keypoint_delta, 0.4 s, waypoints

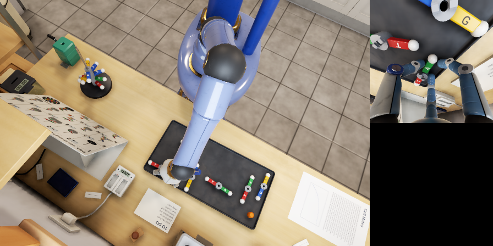R -15 937 166, -19 97 11, -49 0 -87, 32, tips 0 -24 147, 21 11 146, -21 12 147. Base. Camera 961, 5 92 38, 100 -6 0

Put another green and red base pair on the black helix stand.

R500502500493500487507500513t500504499i494497500m508495499 B500500500
